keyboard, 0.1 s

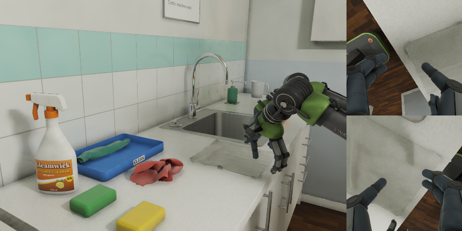R 313 324 944, -15 99 3, 99 15 -6, 69, tips 0 -44 146, 12 42 147, -12 43 147. L 279 324 769, 6 99 15, -44 -11 89, 69, tips 0 43 145, 12 -42 147, -12 -42 147. Base. Camera 381, 0 24 97, 100 -1 0

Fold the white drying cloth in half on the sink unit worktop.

R> d13 f1 e2 j2 z5 index 0 2 0 L> w4 i1 q2 j2 z6 thumb 0 1 0 index 0 -1 0 middle 0 -2 0
